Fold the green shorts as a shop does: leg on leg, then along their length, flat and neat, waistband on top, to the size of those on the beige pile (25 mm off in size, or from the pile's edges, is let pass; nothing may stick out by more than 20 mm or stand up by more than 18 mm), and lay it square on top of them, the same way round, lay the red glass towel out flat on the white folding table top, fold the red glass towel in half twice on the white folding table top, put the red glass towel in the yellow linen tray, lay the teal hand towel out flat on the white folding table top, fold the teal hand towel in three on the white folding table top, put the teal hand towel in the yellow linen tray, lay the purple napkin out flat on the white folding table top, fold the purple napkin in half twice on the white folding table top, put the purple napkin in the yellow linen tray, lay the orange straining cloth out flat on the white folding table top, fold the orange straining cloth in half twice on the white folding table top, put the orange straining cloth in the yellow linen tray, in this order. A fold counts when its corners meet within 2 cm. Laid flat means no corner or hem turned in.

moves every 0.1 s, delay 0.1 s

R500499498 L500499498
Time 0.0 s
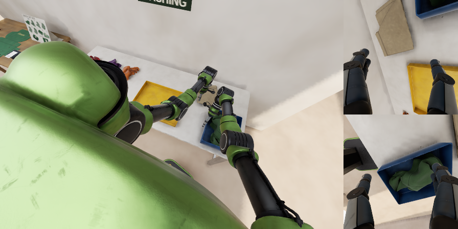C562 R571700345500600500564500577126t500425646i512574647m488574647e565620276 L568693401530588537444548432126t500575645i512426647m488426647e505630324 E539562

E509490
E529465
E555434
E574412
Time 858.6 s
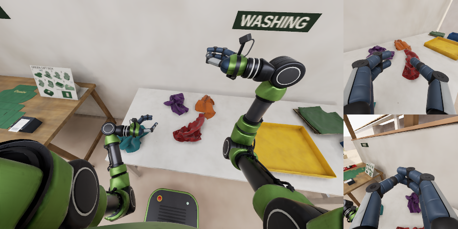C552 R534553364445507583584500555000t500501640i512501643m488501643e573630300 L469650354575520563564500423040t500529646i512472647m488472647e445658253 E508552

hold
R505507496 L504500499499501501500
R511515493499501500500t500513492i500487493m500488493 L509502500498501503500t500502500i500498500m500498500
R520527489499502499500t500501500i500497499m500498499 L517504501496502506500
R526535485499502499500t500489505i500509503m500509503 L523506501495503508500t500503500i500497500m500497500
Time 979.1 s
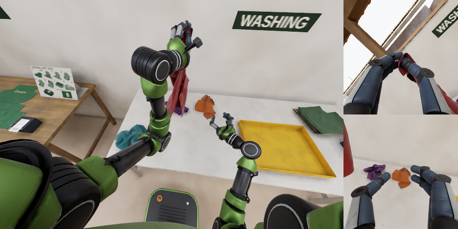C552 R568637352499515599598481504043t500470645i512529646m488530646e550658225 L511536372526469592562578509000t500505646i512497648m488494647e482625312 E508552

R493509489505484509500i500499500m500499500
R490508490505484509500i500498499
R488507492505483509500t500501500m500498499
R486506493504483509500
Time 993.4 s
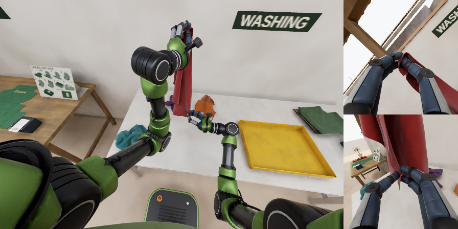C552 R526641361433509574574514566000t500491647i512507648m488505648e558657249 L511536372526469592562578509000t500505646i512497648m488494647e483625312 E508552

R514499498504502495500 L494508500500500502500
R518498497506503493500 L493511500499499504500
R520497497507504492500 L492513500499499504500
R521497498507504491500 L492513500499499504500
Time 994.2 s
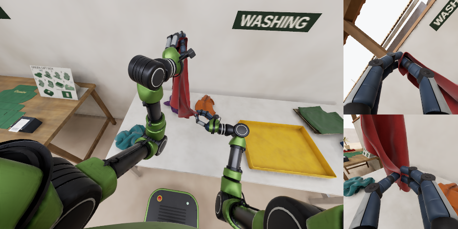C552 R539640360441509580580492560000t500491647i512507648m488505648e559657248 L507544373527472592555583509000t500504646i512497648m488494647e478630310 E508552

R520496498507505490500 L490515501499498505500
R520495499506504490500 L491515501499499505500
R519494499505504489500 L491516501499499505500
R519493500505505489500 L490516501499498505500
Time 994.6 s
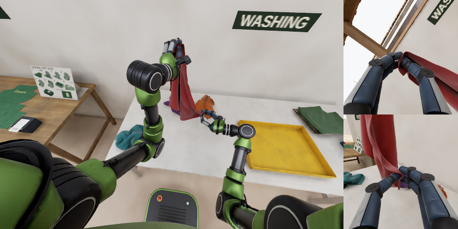C552 R547638360446509584581478555000t500493646i512505646m488504648e560657247 L504550374526475593550586509000t500504646i512497648m488494647e475633307 E508552

R518493499505505489500 L490516501499498505500
R518492500505505489500 L490515501499498505500
R518491500505505489500 L490515501498498505500
R518490501505505489500 L490515501498498506500
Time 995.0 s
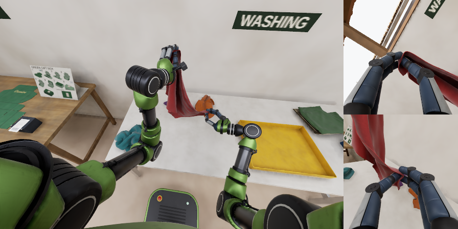C552 R554636360452511587580464548000t500493646i512505646m488504648e561657247 L501555374526478594544589509000t500504646i512497648m488494647e472636305 E508552

R518490500505505489500 L490516501499498505500
R518490500505505490500 L490516501499498505500
R517490500505505490500 L490516501499498505500
R516489500505505489500 L490515501499498505500
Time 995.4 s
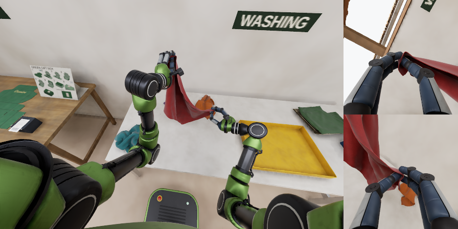C552 R560633361459511591577451541000t500493646i512504646m488504648e562657248 L498561375525482595538592508000t500504646i512497648m488494647e469639302 E508552

R515489500505505489500 L490516501499498505500
R514489500505505489500 L491516501498499505500
R513490500505505489500 L491516501498499505500
R513489500505505489500 L491516501499498505500
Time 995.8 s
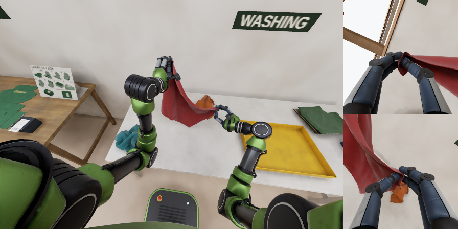C552 R566630362466510593572439533000t500493646i512504646m488504648e563657249 L495567376524485596532594507000t500504646i512497648m488494647e466642299 E508552

R513489501504505489500 L492516501499498505500
R513488501503505489500 L492516500499499505500
R512488501503505489500 L492516500498499504500
R511488501503505489500 L492515500499499504500
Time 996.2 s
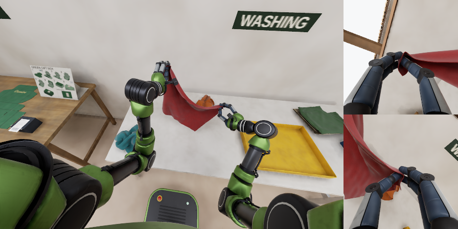C552 R571626362473510596565429526000t500493646i512504646m488504648e564657250 L492573377524488596526596506000t500504646i512497648m488494647e464644296 E508552

R511488501503505488500 L492515501499499504500
R511487501503505488500 L493515501499499504500
R511487501503505488500 L493516501498499504500
R511487501504505489500 L493516501498499504500
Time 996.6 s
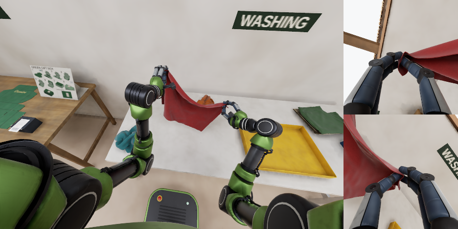C552 R575622363480510597555419520000t500493646i512504646m488504648e565656252 L490579377523490597521598505000t500504646i512497648m488494647e462647292 E508552

R510487501504505489500 L493516501499499504500
R510487501503505489500 L493516500499498504500
R509487501503505489500 L494515500499498504500
R509487501503505488500 L494515500499499504500
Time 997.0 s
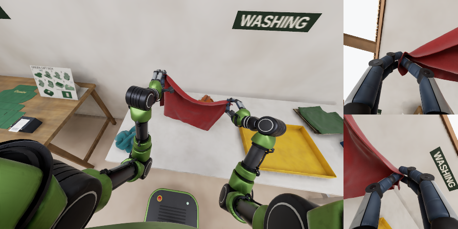C552 R579618364487508599545412514000t500493646i512504646m488504648e565656254 L487585378522493597517599503000t500504646i512497648m488494647e460649288 E508552

R508487501503505488500 L494515501499499504500
R508487501503505488500 L494516500499499504500
R507488501503505489500 L494516500498499504500
R506488500503505489500 L495515500499499504500
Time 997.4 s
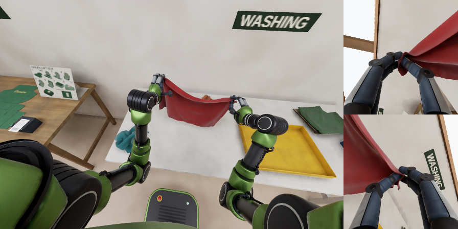C552 R583613365493506600532406508000t500493646i512504646m488504648e566655256 L486591379521495598512599502000t500504646i512497648m488494647e458651285 E508552

R506488500503505489500 L495515500499499504500
R506488500503505488500 L495515500499500504500
R505488500502505488500 L495515500499500504500
R504488500502505488500 L495515500499500504500
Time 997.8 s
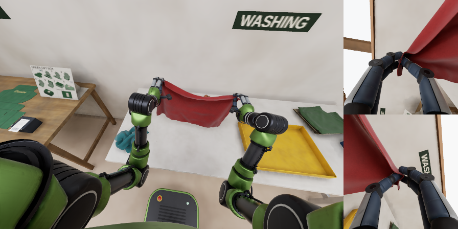C552 R585609365500503600519402503000t500493646i512504646m488504648e565655257 L484596379521498598507600501000t500504646i512497648m488494647e456652281 E508552

R504488500502505489500 L496515500500500504500
R504489499502505489500 L496515500500500504500
R503490499502504490500 L497513500
R502492499501503492500 L498510499500500502500
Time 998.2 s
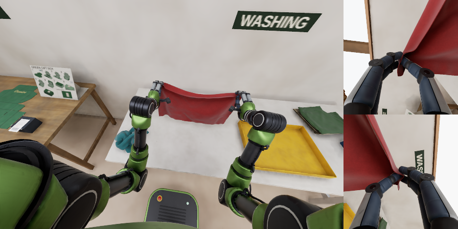C552 R587606365506501600506400500000t500493646i512504646m488504648e565655259 L483602380521499598502600500000t500504646i512497648m488494647e455654277 E508552

R501495499501502495500 L499506499
hold
hold
hold
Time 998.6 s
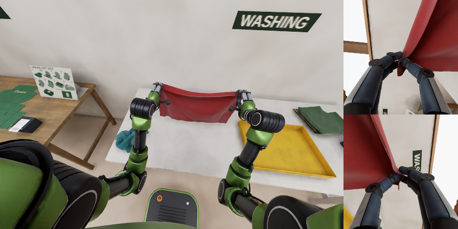C552 R587604365508499600500400499000t500493646i512504646m488504648e564654260 L483604380521500598501600500000t500504646i512497648m488494647e454655275 E508552

hold
hold
hold
hold
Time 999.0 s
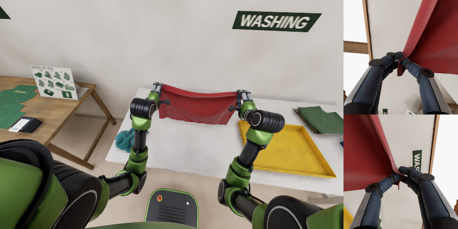C552 R587604365508499600500400499000t500493646i512504646m488504648e564655259 L483604380521500598501600500000t500504646i512497648m488494647e454655275 E508552

hold
hold
hold
hold
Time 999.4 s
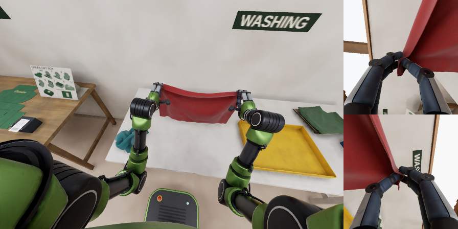C552 R587604365508499600500400499000t500493646i512504646m488504648e564655259 L483604380521500598501600500000t500504646i512497648m488494647e454655275 E508552

hold
hold
hold
hold
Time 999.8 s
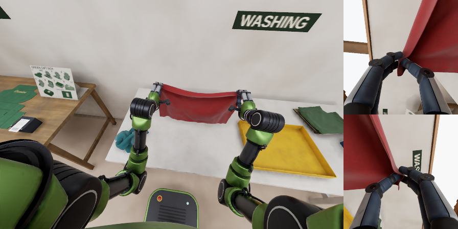C552 R587604365508499600500400499000t500493646i512504646m488504648e564655259 L483604380521500598501600500000t500504646i512497648m488494647e454655275 E508552

hold
hold
hold
hold
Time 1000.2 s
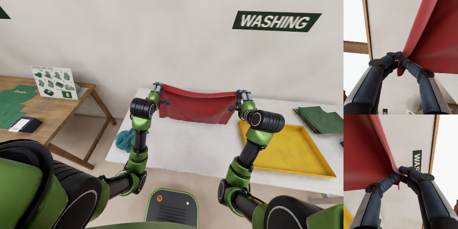C552 R587604365508499600500400499000t500493646i512504646m488504648e564655259 L483604380521500598501600500000t500504646i512497648m488494647e454655275 E508552

hold
hold
hold
hold
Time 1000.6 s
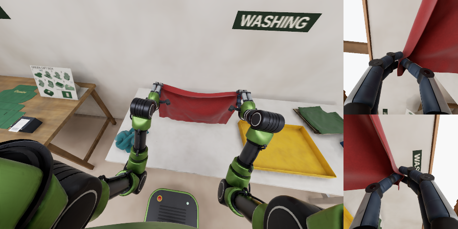C552 R587604365508499600500400499000t500493646i512504646m488504648e564655259 L483604380521500598501600500000t500504646i512497648m488494647e454655275 E508552

hold
hold
hold
hold
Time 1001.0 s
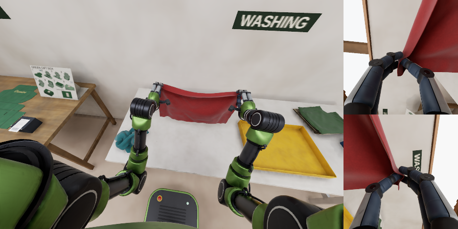C552 R587604365508499600500400499000t500493646i512504646m488504648e564655259 L483604380521500598501600500000t500504646i512497648m488494647e454655275 E508552

hold
hold
hold
hold
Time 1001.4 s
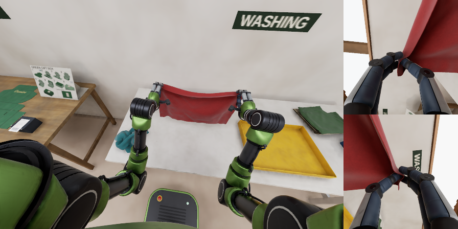C552 R587604365508499600500400499000t500493646i512504646m488504648e564655259 L483604380521500598501600500000t500504646i512497648m488494647e454655275 E508552

hold
hold
hold
hold
